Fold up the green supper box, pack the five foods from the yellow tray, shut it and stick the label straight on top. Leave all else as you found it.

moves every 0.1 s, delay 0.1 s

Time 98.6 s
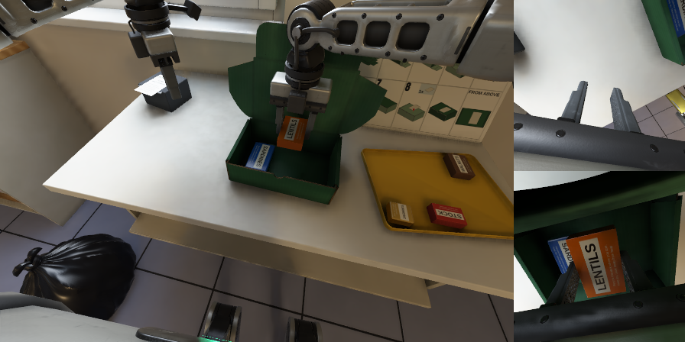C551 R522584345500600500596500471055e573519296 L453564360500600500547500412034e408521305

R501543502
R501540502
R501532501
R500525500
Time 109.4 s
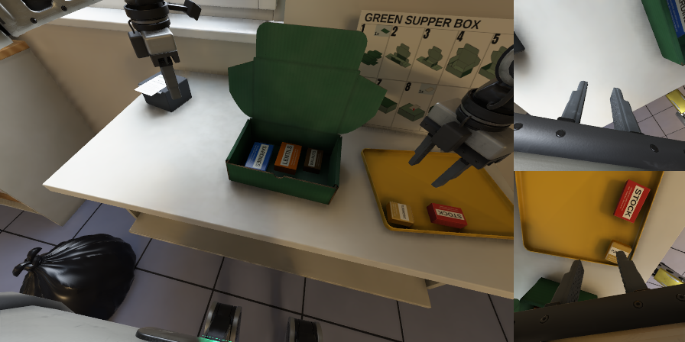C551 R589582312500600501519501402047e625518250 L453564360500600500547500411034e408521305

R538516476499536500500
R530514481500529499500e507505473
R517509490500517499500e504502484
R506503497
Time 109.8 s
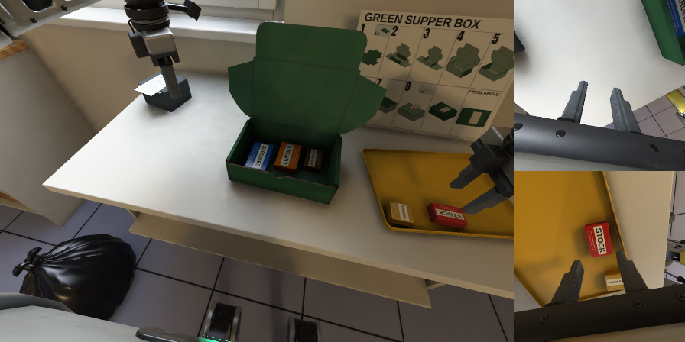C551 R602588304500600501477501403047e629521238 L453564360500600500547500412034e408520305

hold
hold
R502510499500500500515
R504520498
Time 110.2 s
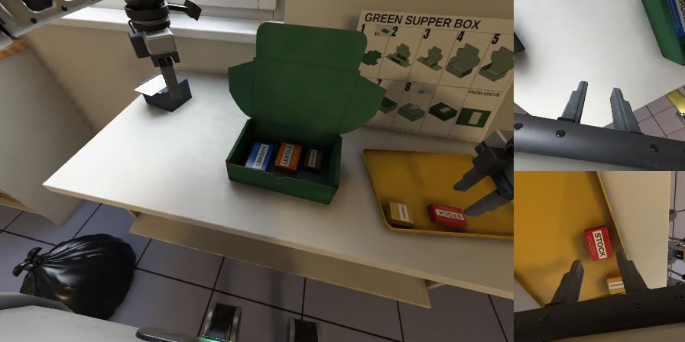C551 R602590304501600500476501403055e629522238 L453564360500600500547500411034e408521305

R503526498
R501525499
R499522500
R499518500
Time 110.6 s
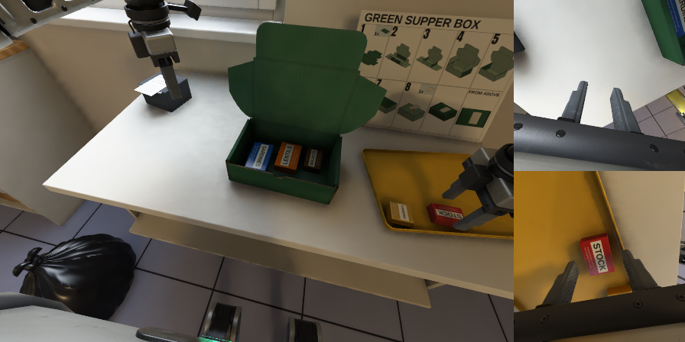C551 R603600303500600500476500403062e629525239 L453564360500600500547500411034e408521305

R499510500
R500503500
hold
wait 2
R500500501500500501467
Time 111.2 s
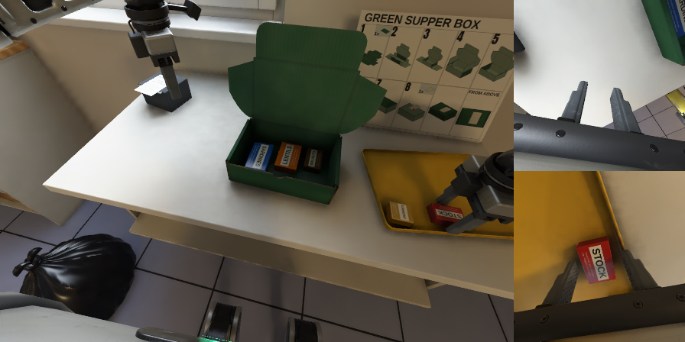C551 R603603303500600500476500403062e629525239 L453564360500600500547500412034e408521305

R500497501500499501500
R500484501499492500500
R498469502500483500500
R488455505500473500500
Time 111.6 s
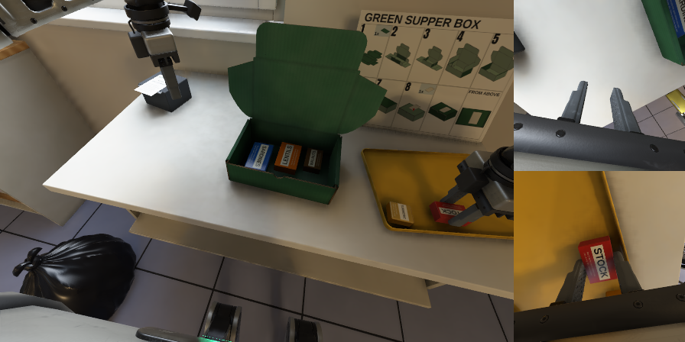C551 R603596304500600500488500401039e629524239 L453564360500600500547500412034e408521305

R476450508500465500500e496482511
R457460515500461500500e490479529
R441475520500462500500e483479544
R432487522499464500500
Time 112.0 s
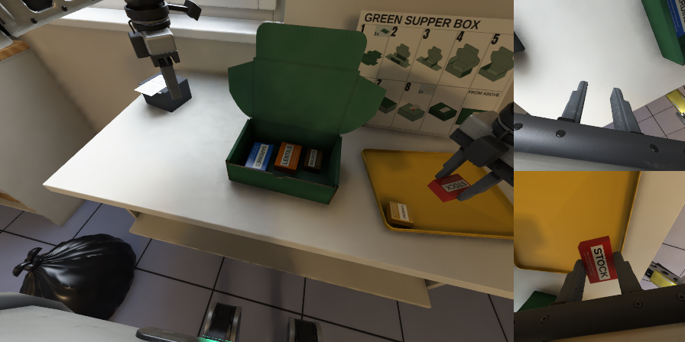C551 R586580309500600500541500409039e625516249 L453564360500600500547500411034e408521305

R430493523500465500500
R431499523500466501500
R432502522500468501500
R435505520501472501500e459499545
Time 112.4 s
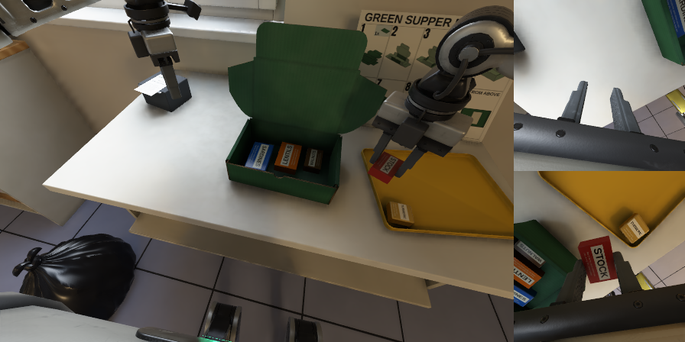C551 R557578319500600499580499440039e610513272 L453564360500600500547500412034e408520305

R440506518501475501500e459500538
R450505515501478501500e462501530
R461504513500483501500
R479502508500490500500
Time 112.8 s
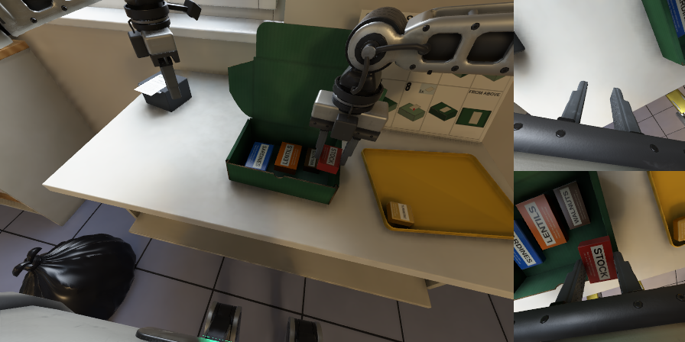C551 R535580325500600499595500468039e594513286 L453564360500600500547500412034e408520305

hold
R500500501
hold
R500503500
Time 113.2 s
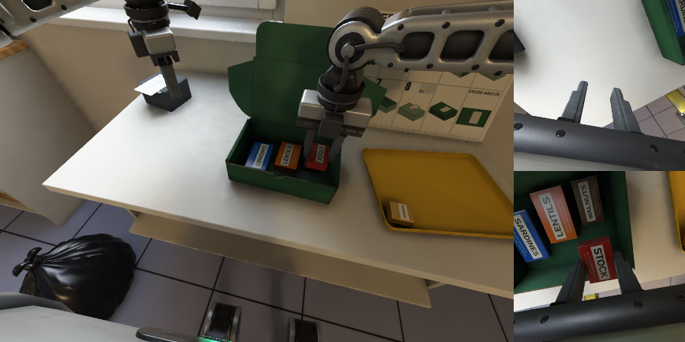C551 R533580326500600499596500472039e592513287 L453564360500600500547500412034e408520305

R500517500
R499533500501501500500
R499540500
R499538499
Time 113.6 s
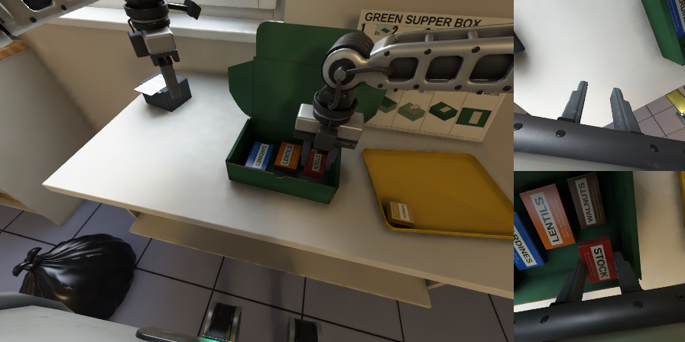C551 R532592326500600500596500471039e592519289 L453564360500600500547500411034e408520305

R499531499
R499524499
R499513500
hold
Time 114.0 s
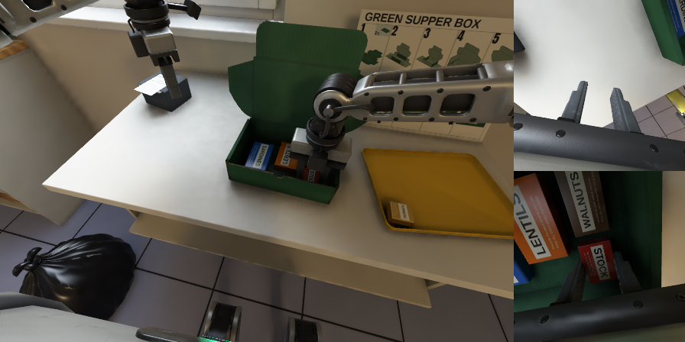C551 R532602326500600500596500471039e591524290 L453564360500600500547500411034e408520305

hold
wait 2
R500500500500501500514
R500500500500501500507
R501498500
